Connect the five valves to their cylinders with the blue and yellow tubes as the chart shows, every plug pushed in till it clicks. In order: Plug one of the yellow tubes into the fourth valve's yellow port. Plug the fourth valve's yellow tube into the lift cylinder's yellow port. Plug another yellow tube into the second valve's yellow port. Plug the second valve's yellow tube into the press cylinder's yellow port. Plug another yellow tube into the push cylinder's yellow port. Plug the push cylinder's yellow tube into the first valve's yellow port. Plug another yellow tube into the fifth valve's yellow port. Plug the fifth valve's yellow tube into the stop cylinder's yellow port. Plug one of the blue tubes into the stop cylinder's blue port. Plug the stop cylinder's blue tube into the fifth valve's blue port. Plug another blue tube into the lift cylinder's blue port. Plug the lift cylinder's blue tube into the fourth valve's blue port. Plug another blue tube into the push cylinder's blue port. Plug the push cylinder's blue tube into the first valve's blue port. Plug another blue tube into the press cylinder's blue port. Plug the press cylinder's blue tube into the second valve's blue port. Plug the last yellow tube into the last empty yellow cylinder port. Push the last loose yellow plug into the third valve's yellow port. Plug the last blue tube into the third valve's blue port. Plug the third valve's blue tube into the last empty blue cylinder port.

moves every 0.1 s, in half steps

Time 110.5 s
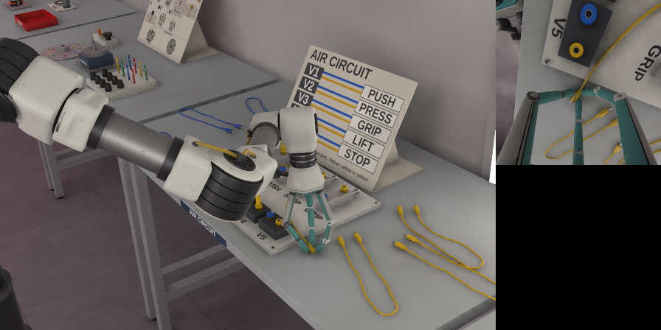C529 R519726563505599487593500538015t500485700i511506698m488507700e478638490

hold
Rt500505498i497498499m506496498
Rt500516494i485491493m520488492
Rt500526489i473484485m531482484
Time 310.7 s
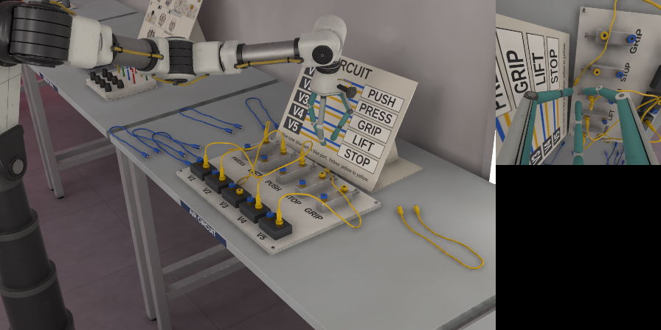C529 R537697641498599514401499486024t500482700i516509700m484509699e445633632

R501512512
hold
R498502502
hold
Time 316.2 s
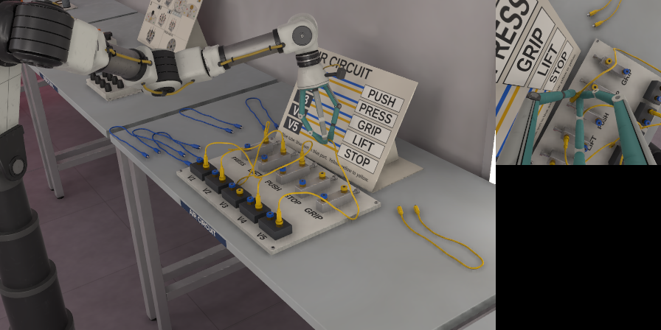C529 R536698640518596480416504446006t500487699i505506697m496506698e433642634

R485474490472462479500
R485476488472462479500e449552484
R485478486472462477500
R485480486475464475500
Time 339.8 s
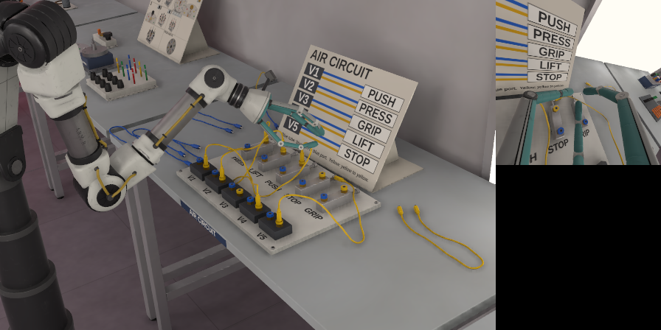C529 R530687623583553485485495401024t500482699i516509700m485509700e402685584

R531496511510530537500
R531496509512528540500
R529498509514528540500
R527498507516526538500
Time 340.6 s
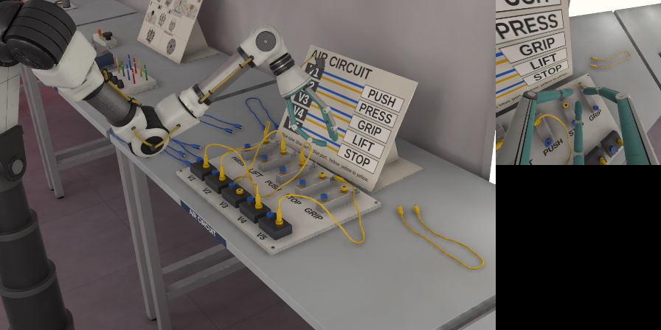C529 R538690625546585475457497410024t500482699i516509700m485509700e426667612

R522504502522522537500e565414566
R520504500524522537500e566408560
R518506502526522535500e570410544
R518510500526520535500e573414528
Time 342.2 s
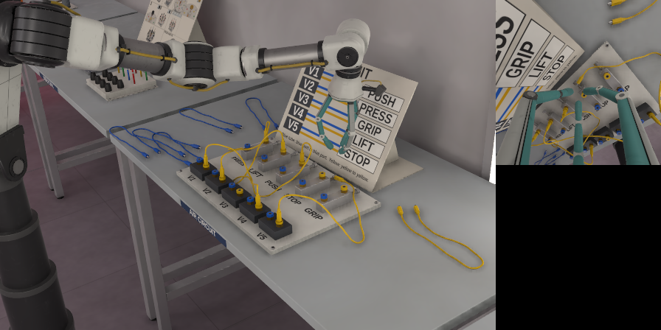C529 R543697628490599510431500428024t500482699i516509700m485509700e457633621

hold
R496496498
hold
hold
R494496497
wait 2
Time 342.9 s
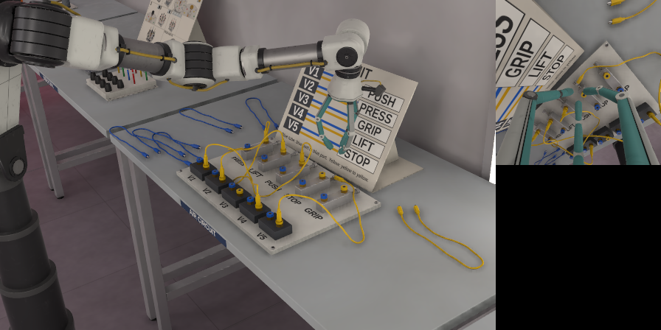C529 R543697627490599510431500428024t500482699i516509700m485509700e457633621

hold
R496510496t500502501i497499500m503498500
R498526496502500500500t500504501i496498500m504497500
R501544494502500502500t500505500i496498500
R501556494504500502500t500505498i494497498m506496498
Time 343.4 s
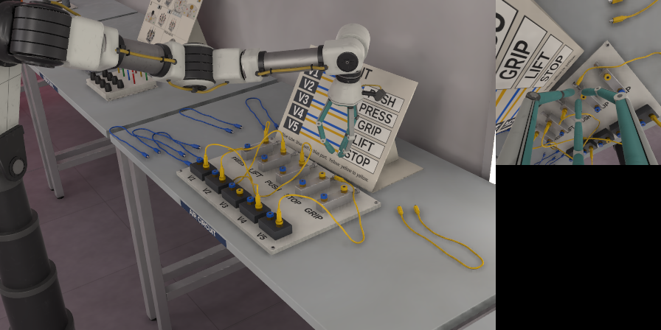C529 R543700627489599510431500428016t500485700i512507700m488507700e457634620

R503564494504502502500t500501500i499499500m501500500
R501568494504502502500m499501500
R500562496t500499501i502501501
R498556496
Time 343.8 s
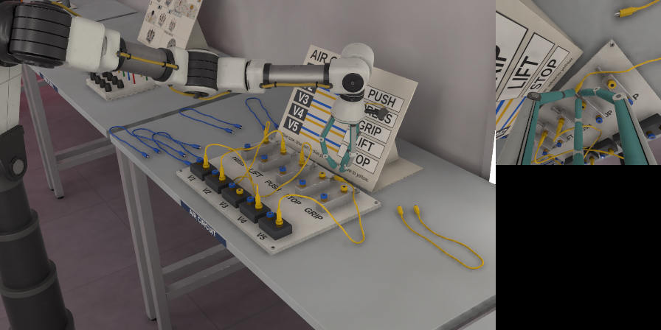C529 R544711626488599512431500428013t500486700i511506699m489507699e459636616

R496546498
R496536500
R496526500
R496518498
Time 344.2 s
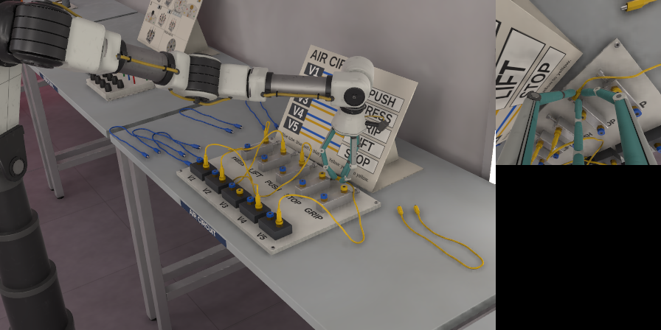C529 R544719626487598512431500428014t500487700i511506699m489507699e460638613

hold
Rm500499500
R496500500
Rt500503500i498499500m502498500
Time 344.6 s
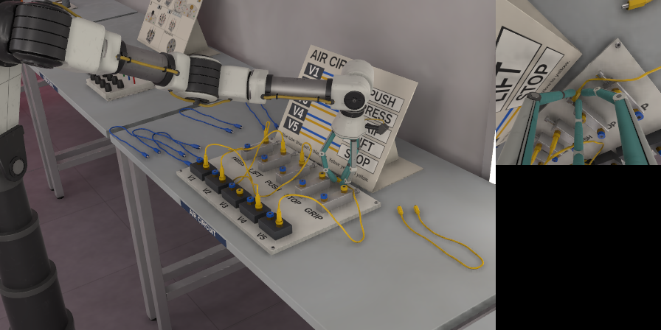C529 R544720626488598512430500428014t500487700i511506699m489507699e460638613

Rt500506500i496498500m504497500
Rt500501500i496498500
Ri499500500m504496500
Ri501500500m505495500
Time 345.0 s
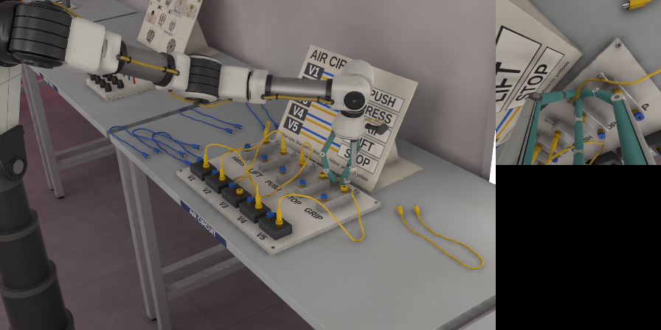C529 R544720626488598512430500428010t500487700i508505700m491507700e460638613

hold
Rm505495499
Rt500509497i490494496m509493495
hold
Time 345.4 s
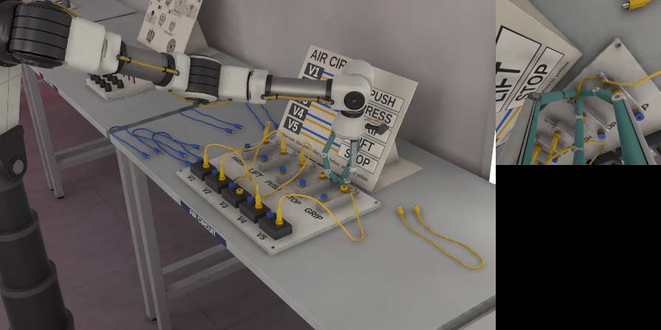C529 R544720626488599512431500428006t500488700i508504699m496506700e460639613

Rm507492496
Rt500505499i492497498m507495497
Rt500506498i491497497m509494496
Rt500502501i498501501m501499501
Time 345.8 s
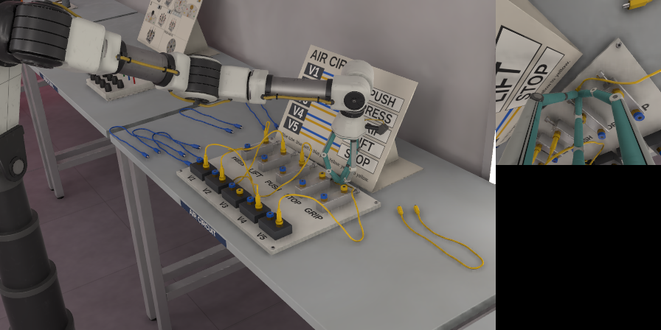C529 R544720626488599512430500428000t500493698i506501698m497503699e460639613

Rt500502501i497500501
Rt500503501
Rt500505498i493497497m508495496
Rt500507497i491496496m510493495
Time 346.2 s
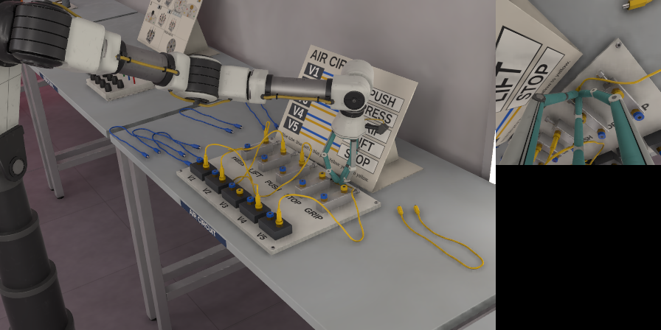C529 R544720626488599512430500428000t500494700i506503700m496503700e460638613

R496490498t500505497i493497496m508494495
R496474498t500498499i500501498m500499498
R496454498t500490500i507505500m491504500
R494436499498500498500t500489501i510507501m488506501
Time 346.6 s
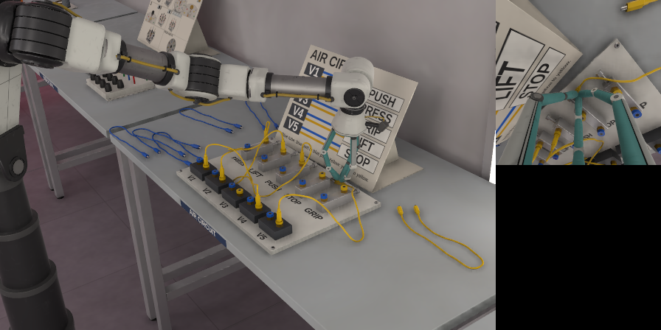C529 R544717626488599512431500428004t500490699i507504698m494503699e459638614

R494430499
R494432501496500496500e503488510
R496444500t500499500e504488504
R494458497496500498500
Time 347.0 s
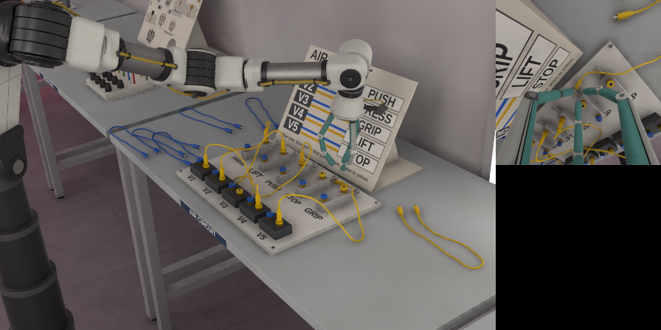C529 R544707626490599511430501428023t500482700i516509699m484509700e458636618

R496472498
hold
hold
R496494498
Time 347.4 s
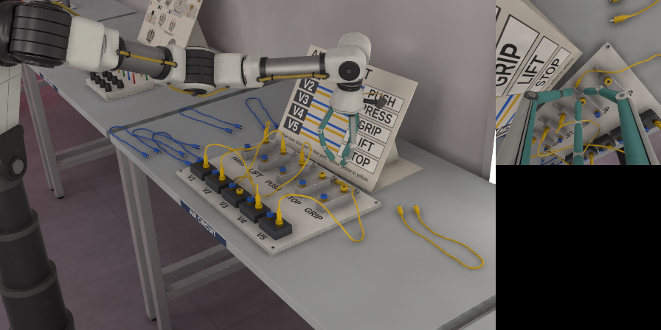C529 R544704626490599510430500428024t500482700i516509699m484509700e457635619

hold
hold
R498508500t500503500i498499500m504498499
R500522498498498502500t500502499i497498499
R502538496498498504500t500506498i492495497m509495497
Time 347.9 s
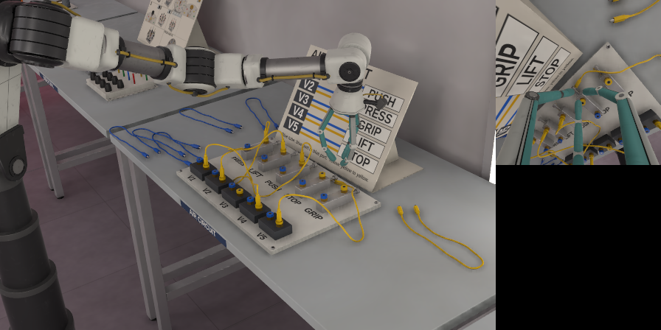C529 R544705626490599509431500428019t500484699i514508699m487508699e458635618

R502548496495498506500t500503500i497498500m502499500
R503554494496500504500t500502500i498499500m503498499
R502556496496500504500t500498502i502501502m497501502
R502552496t500500501m498501501
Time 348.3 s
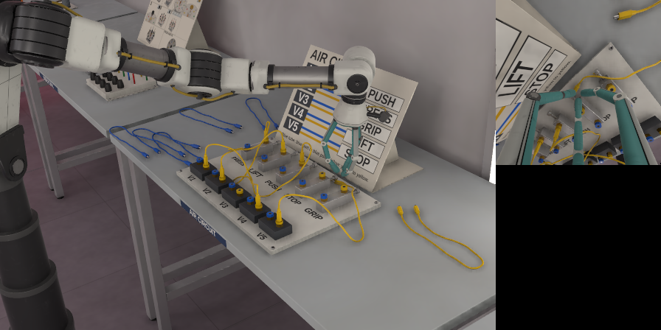C529 R545714625487599507431496427012t500487699i511506699m491505699e461636613

R500546498
R498536496
R496528498
R496520498
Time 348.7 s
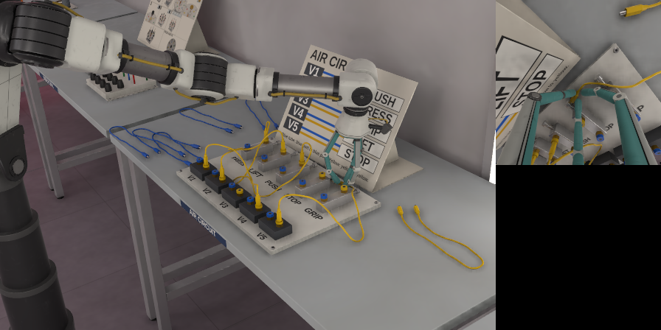C529 R546722625486599506431495428014t500487700i512507700m489506700e463636609

R496514498
R496508498
hold
Rt500503500i498498500m502498500
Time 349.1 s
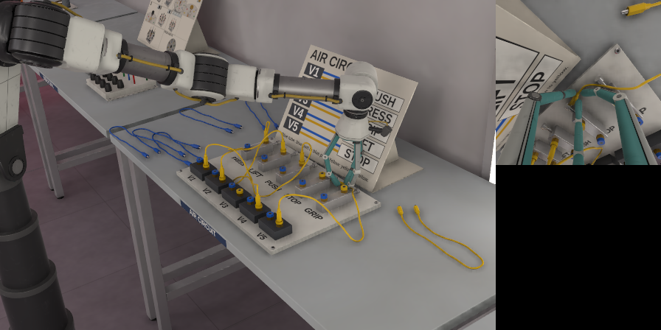C529 R546723625486599506431495428014t500487700i511507699m488507699e464636608

Rt500501500i496497500m504497500
hold
Ri496498500m504496500
Ri496498500m505495499
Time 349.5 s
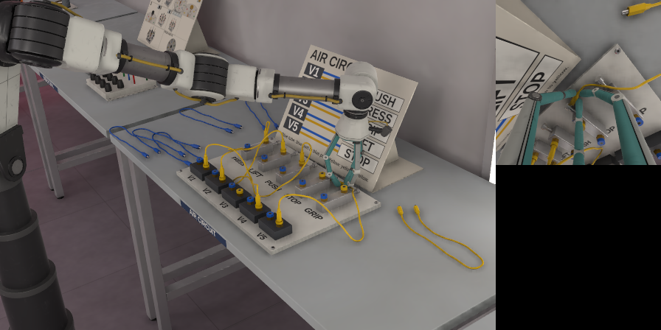C529 R546723625487599506431495428010t500488700i508505699m490508700e464636608

Ri501500500m505495499
Ri501500500m506495499
hold
Rm506494499
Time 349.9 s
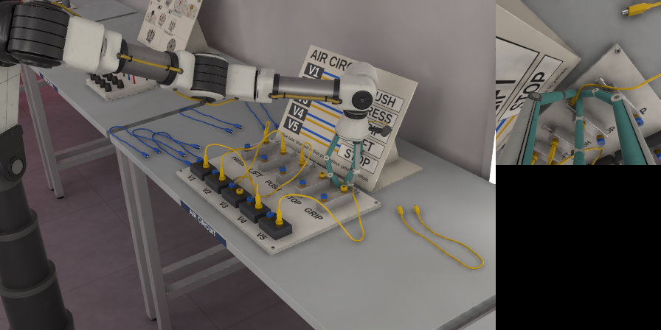C529 R546723625487599507431496428008t500488699i507505699m492508701e464636608

Rm506493498
Rm507493498
hold
hold
Rm503495498
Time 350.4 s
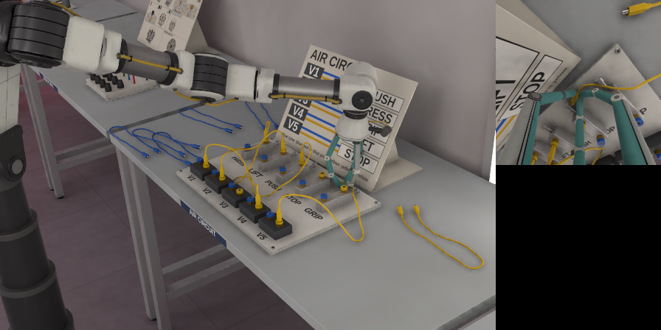C529 R546723625487599507431496428007t500488699i507505699m494507701e464636608

Rt500505498i495497498m508492496
Rt500509497i490494496m513489493
Rt500511496i487492495m516487492
hold
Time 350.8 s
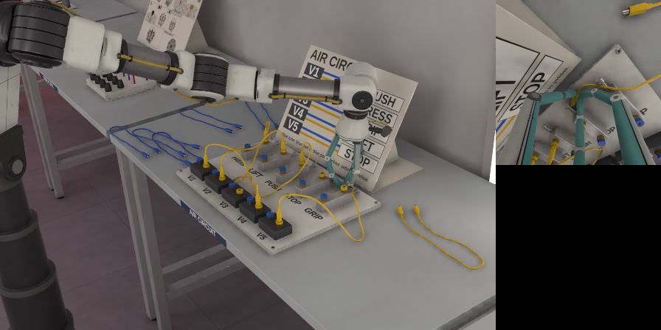C529 R546723625487599507431496428004t500489699i505503698m496507700e464636608

Ri489493495
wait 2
R492500497
R494496495
R499494492
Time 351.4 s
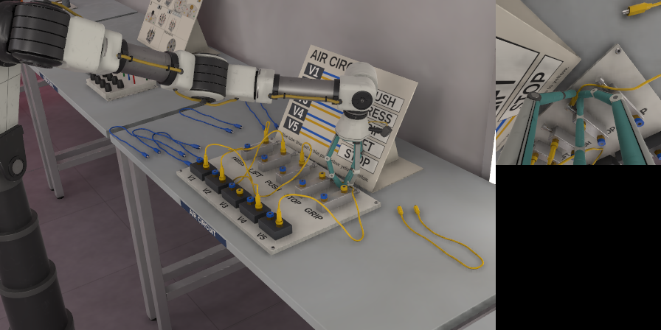C529 R546723625487599506431495428004t500489699i505503698m497506700e464636608

R504494486
R508496481
R510496479t500507498i493496497m510490495
R508496483
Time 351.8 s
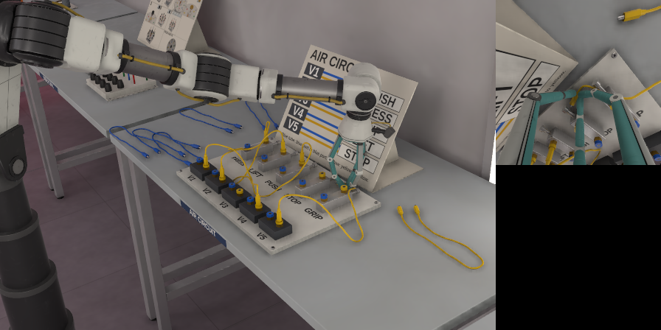C529 R548723623486599506431495427004t500488699i505503698m497506700e466635606

Rm509490495
Rt500505499i497499499m504493497
Rt500499500i505503501m495499499
Rt500495500i510506501m489503499
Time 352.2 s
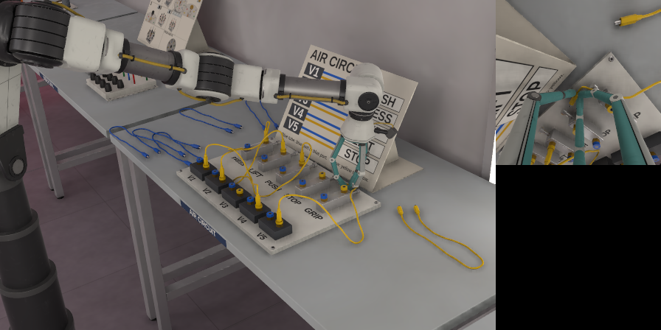C529 R549723622486599506431495427005t500487699i505503698m495506700e467635605

Rt500494500i511506501m488503499
Rt500495500i512506501m491503500
Rt500498500i511506502m497501500
Ri511505502
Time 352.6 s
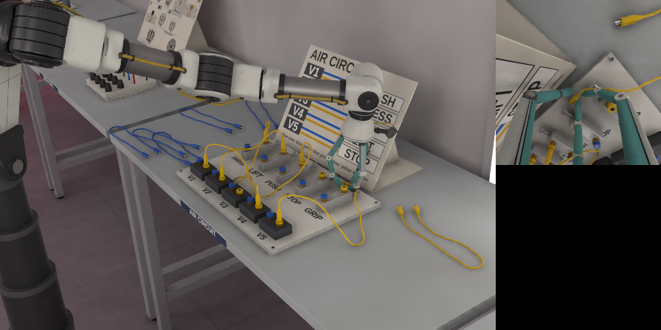C529 R549723623487599506431495427022t500481699i511507697m483509699e467635605

R494496495t500501500i511505503
R494486495i511505503
R492470495i512505503
R490448497502500498500i511504503
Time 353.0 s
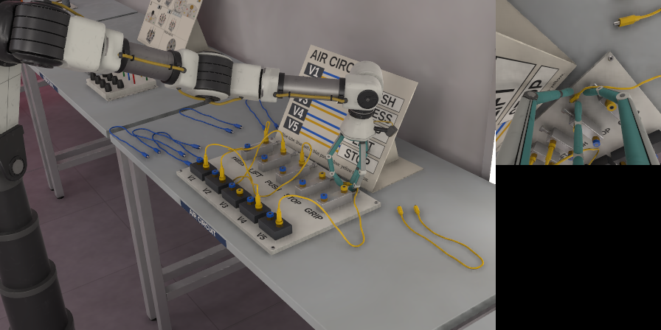C529 R549721622487599506431495428025t500482699i517510699m484509699e466635606

R488432501504500496500
R485428504505500494500i503501501
R485434506505498494500i494498499e485498525
R485448504504498496500i492497498
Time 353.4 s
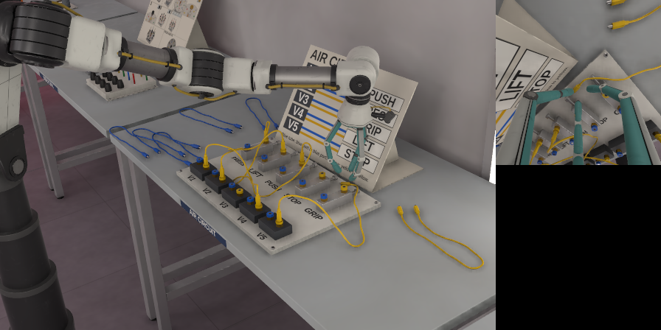C529 R547711623489599508431499427029t500482699i522512701m484509699e462635613

R490464501
R492478501
Ri499499500
hold
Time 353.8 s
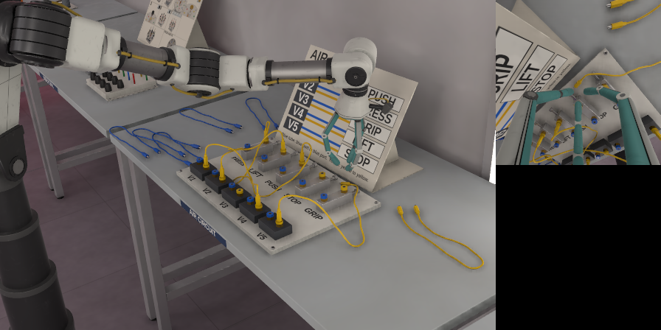C529 R547707624490599510432500427024t500482699i516509699m484509699e460635615

hold
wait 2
R496510498500504500500t500504500i496498500m503498500
R498526498500508500500
R498544496500514500500t500504500m503499500
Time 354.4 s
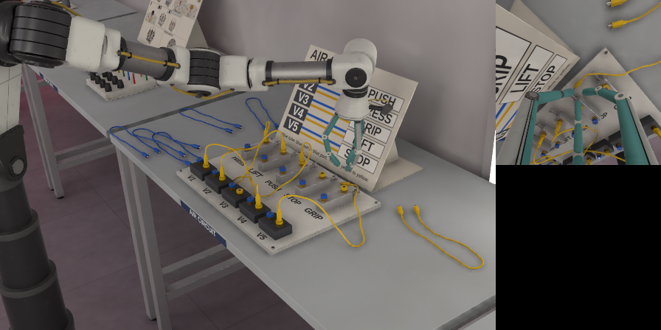C529 R547708624490599510430500428018t500485699i513508699m486508699e460635615

R498554496500516500500t500501500m501500500
R498558496500514498500t500507497i490494496m509495497
R498554500500510498500t500500501i499500500m501500500
R496546500t500504499i494497498m505497498
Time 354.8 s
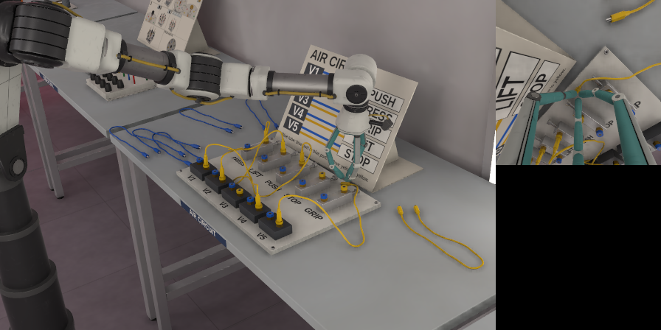C529 R547718623491599510425500434005t500490698i506504697m492505697e461637612

R496538500t500497502i505503502m497502502
R496528500
R494520499t500497501i505502502
Rt500499500
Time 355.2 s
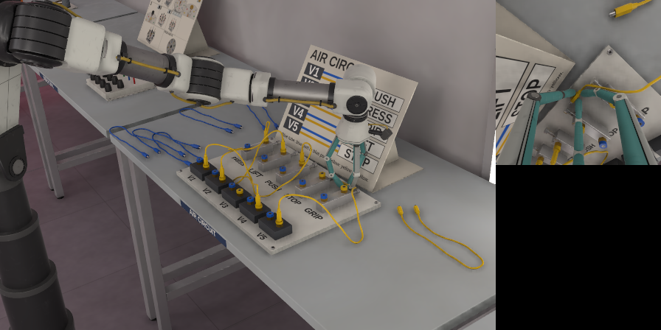C529 R547723624491599510424500435013t500486700i510507699m489507699e461639611

R494508499t500505498i497497499m504496498
Rt500516494i484490493m518489492
Rt500526489i472483486m530482485
Rt500529488i470481483m531480483
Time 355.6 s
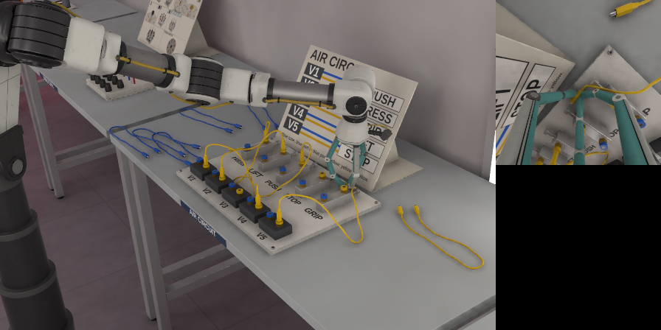C529 R547723624492599511424501435006t500488698i506506697m496506697e461639611

hold
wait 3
R494492497
R494480497
R494462497
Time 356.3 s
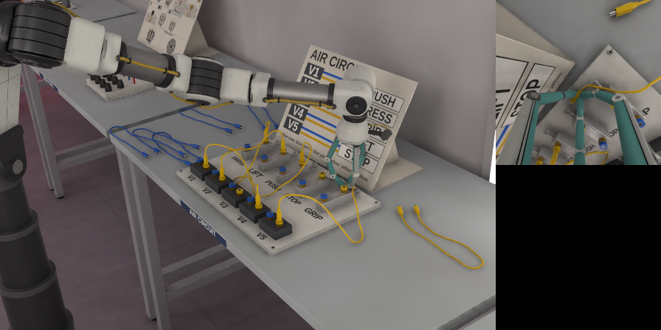C529 R547723624491599511424500435004t500489698i505506697m497506697e461639611

R496444498t500524490i475483487m522482487
R494440499t500519493i482487491m516486491
R494446499
R496458500
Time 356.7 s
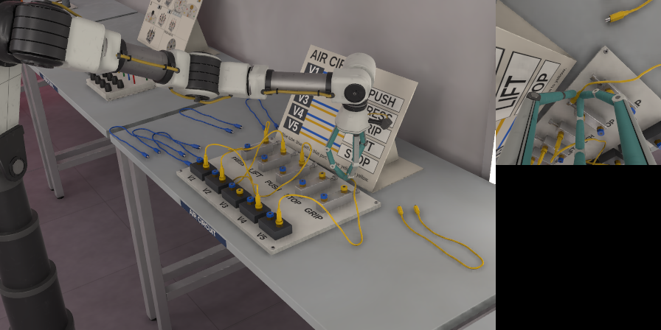C529 R547715624491599511424500434005t500489698i506506697m497507697e460637614

R496468498
R496480498
R496488498
hold
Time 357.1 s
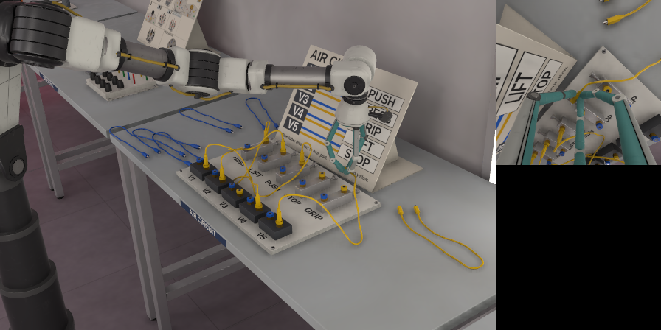C529 R547711624491599510424500434005t500489698i506506697m497507697e460636615

hold
hold
R494492499496496498500
R494486501491492491500
R492478503486488484500e474518515
